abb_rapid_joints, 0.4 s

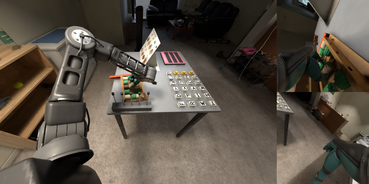R joints 22 115 -14 132 89 -52 43, 433 -365 162, 0 0 -100, 100 0 0, 96, tips 15 -12 123, 21 106 124, 4 106 125, -13 107 122. L joints -34 123 9 107 77 -97 93, 381 560 52, -57 19 -80, -28 -96 -3, 23, tips 15 -21 124, 15 -73 125, 6 -44 74, -10 -40 66. Torso joints 223. Base. Head 63 49. Camera 195 70 555, 30 59 -75, 89 -45 0
T_ROB_R: MoveAbsJ [22.0,114.6,-14.3,132.4,88.7,-51.9,43.0], vmax, fine, tool0;
T_ROB_R: g_MoveTo 96.0;
T_ROB_R: Set_thumb [14.9,-12.0,123.1];
T_ROB_R: Set_index [21.1,105.6,124.2];
T_ROB_R: Set_middle [3.9,106.2,125.3];
T_ROB_R: Set_ring [-12.5,106.7,121.6];
T_ROB_L: MoveAbsJ [-33.8,123.0,9.0,107.3,77.1,-96.6,93.3], vmax, fine, tool0;
T_ROB_L: g_MoveTo 22.6;
T_ROB_L: Set_thumb [15.3,-20.9,124.4];
T_ROB_L: Set_index [15.2,-73.2,125.1];
T_ROB_L: Set_middle [6.2,-43.6,73.7];
T_ROB_L: Set_ring [-10.0,-40.2,65.8];
Set_torso [223.4];
Set_base [0.0,0.0,0.0];
Set_head [63.0,48.7];

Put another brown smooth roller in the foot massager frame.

T_ROB_R: MoveAbsJ [22.1,114.7,-14.4,132.5,88.7,-51.9,43.0], vmax, fine, tool0;
T_ROB_L: MoveAbsJ [-23.8,120.9,6.2,107.1,75.9,-99.1,91.8], vmax, fine, tool0;
T_ROB_L: g_MoveTo 23.4;
T_ROB_L: Set_thumb [15.4,-20.7,124.4];
T_ROB_L: Set_index [15.2,-72.3,125.0];
T_ROB_L: Set_middle [6.1,-43.9,73.9];
T_ROB_L: Set_ring [-10.5,-40.5,65.7];
Set_head [62.9,48.7];
